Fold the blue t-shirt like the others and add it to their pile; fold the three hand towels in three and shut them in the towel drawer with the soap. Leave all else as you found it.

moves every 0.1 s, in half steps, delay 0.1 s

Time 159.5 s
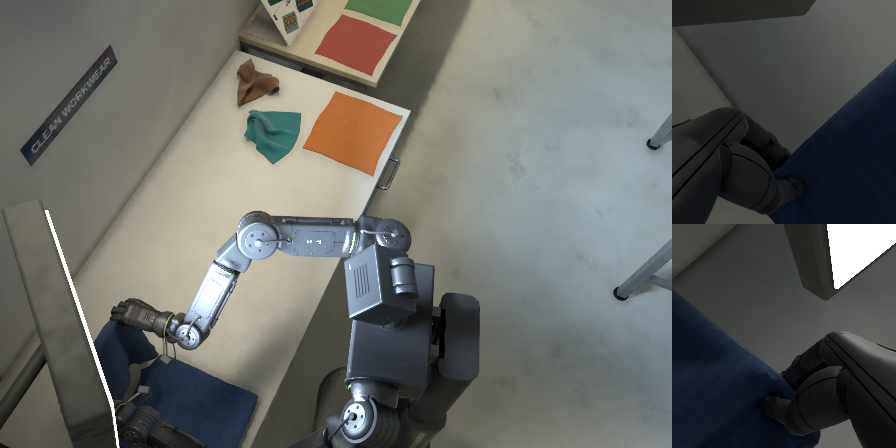C560 R374860387423561521442420516003t518533603i516550606m504547605r489542602l477543592e463810422 L355861342425561527557579480004t512469604i517452606m503454605r489457603l476458592e468865294

hold
hold
hold
hold
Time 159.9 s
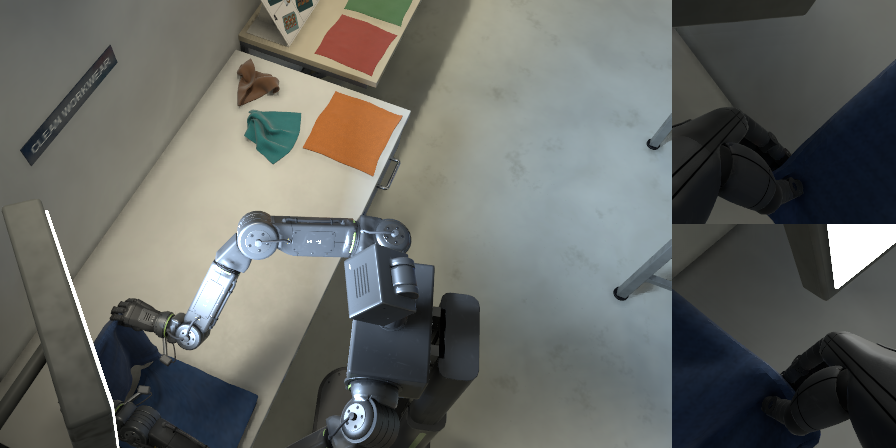C560 R374860387423561521442420516003t518533603i516550606m504547605r489542602l477543592e463810422 L355861342425561527557579480004t512469604i517452606m503454605r489457603l476458592e468865294

hold
hold
hold
hold
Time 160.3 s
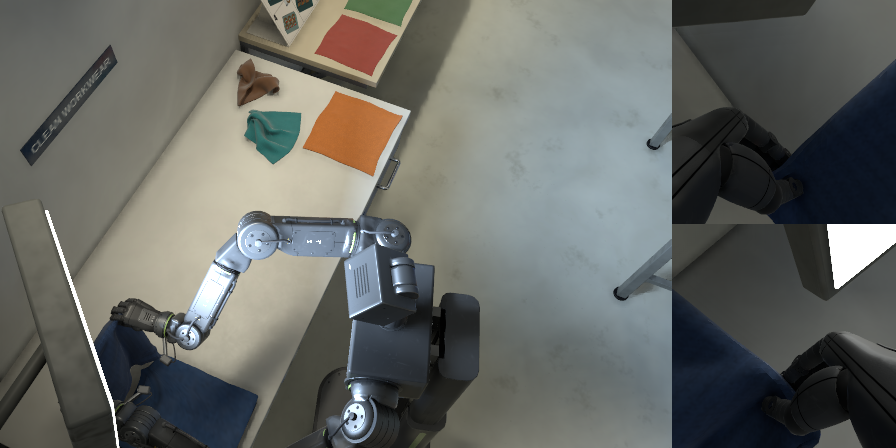C560 R374860387423561521442420516003t518533603i516550606m504547605r489542602l477543592e463810422 L355861342425561527557579480004t512469604i517452606m503454605r489457603l476458592e468865294

hold
hold
Re497514508
R504498500e493540530
Re493568554
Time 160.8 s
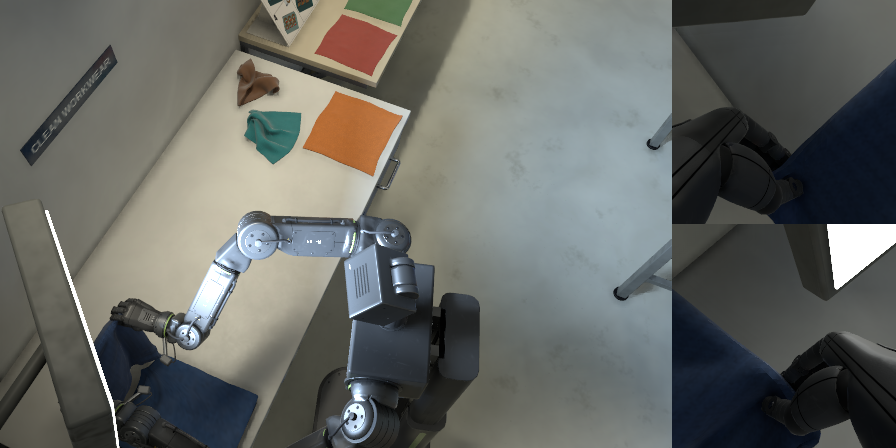C560 R374860387423560521442420516003t518533603i516550606m504547605r489542602l477543592e463810422 L355861342425561527557579480004t512469604i517452606m503454605r489457603l476458592e468865294

Re494590564
Re501604560 Le498498504
Re507612553
Re512616539
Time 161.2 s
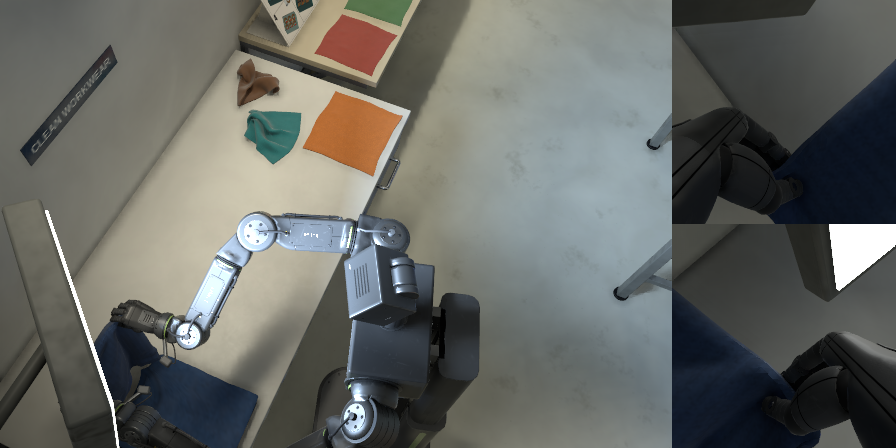C560 R374861387424561521441421516003t518533603i516550606m504547605r489542602l477543592e462821431 L355861342425561527557579480004t512469604i517452606m503454605r489457603l476458592e468865294

Re520618528
Re525618514
Re530618501
Re535618485
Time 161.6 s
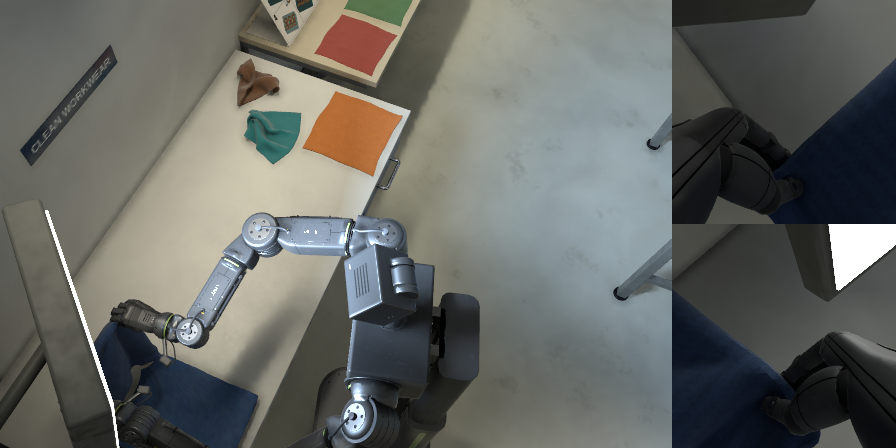C560 R374860387424561521441421516003t518533603i516550606m504547605r489542602l477543592e464839436 L355861342425561527557579480004t512469604i517452606m503454605r489457603l476458592e468865294

Re541614474
Re546608460
R503502506e542590456 L506500501
R507506507e531562467 L508502499
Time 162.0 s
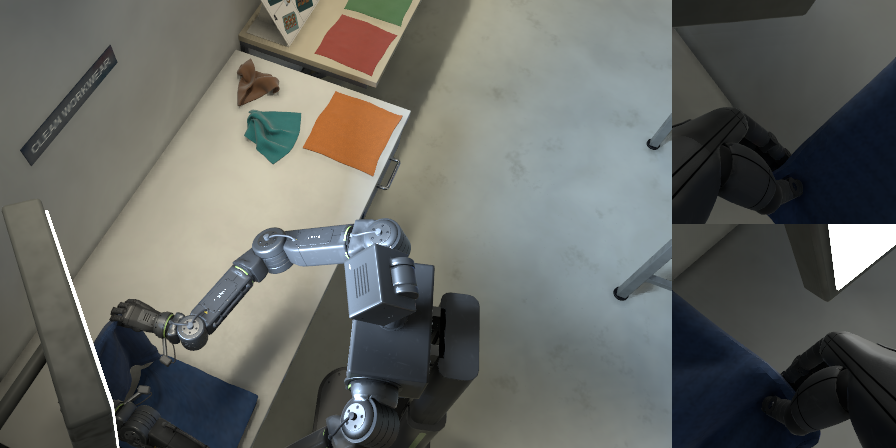C560 R374860387424561520441421516003t518533603i516550606m504547605r489542602l477543592e470856434 L355861342425561527557579480004t512469604i517452606m503454605r489457603l476458592e468865294

R512512505 L512510497
R520522502500500500500 L519520492500502498500
R528532497 L527532488498502498500
R537540493498502498500 L535538485498502496500
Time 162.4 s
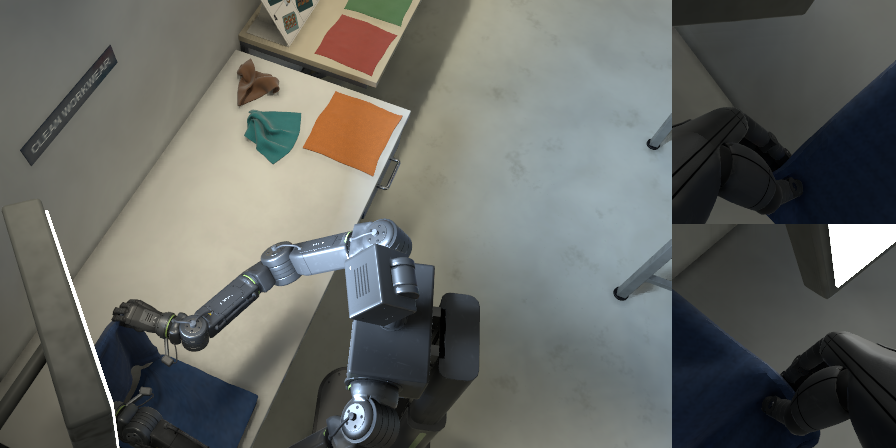C560 R375862387424561521441421516003t518533603i516550606m504547605r489542602l477543592e474865430 L356862342425561527557579480004t512469604i517452606m503454605r489457603l476458592e469866293

R541544490498502498500 L544542484498502496500
R545542486498502496500 L548542484498502496500
R548540484498500496500 L550542484498502496500
R550540482499500494500 L550542484498500496500
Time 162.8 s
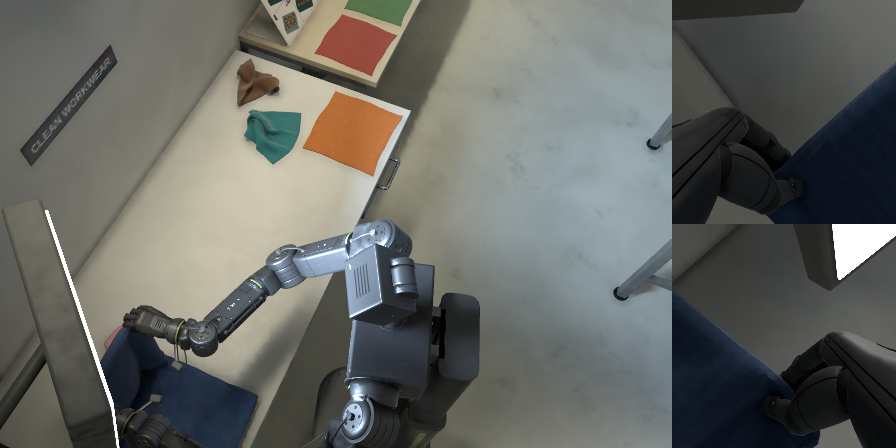C560 R380869386425562521440422517003t518533603i516550606m504547605r489542602l477543592e477870430 L362869339427563527559578478004t512469604i517452606m503454605r489457603l476458592e474870289

R552540483499500494500 L550540484498500496500
R550542480499500494500 L550538482498500496500
R550542480499500494500 L552538481497500494500
R550544480499500494500e531534487 L552538481497500494500
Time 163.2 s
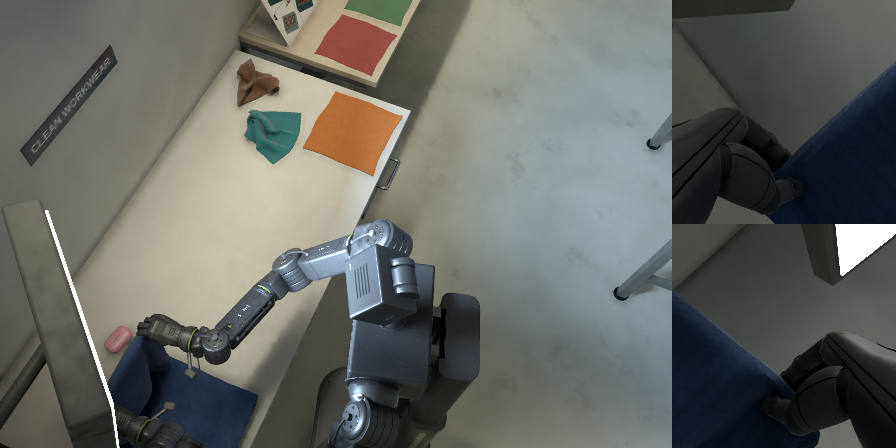C560 R388876382427565520438424517003t518533603i516550606m504547605r489542602l477543592e481874430 L369876336429565527561576477004t512469604i517452606m503454605r489457603l476458592e481874286

R552544481499500494500e540538482 L550540480497500494500
R550542480499500494500e542540478 L550540480499500494500
R548542482497500494500e542536478 L548540480499500494500
R550544482497500492500e546538476 L548542480497500494500
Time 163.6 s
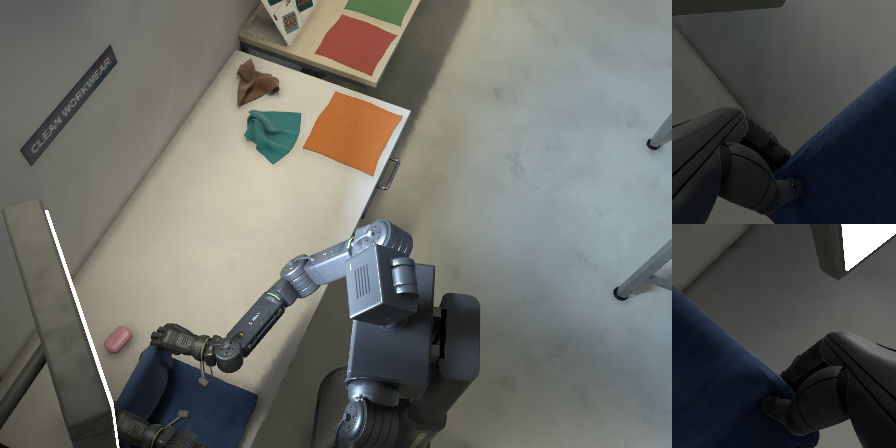C560 R395883379429567520435426518003t518533603i516550606m504547605r489542602l477543592e487880428 L377882333431567526563574476004t512469604i517452606m503454605r489457603l476458592e488877282

R552544483e553540475 L550540480497500494500
R554544485499500492500e557540471 L552540483497500492500
R551542487499500494500e555536475 L552540485
R545538488499500494500 L545536486499500494500
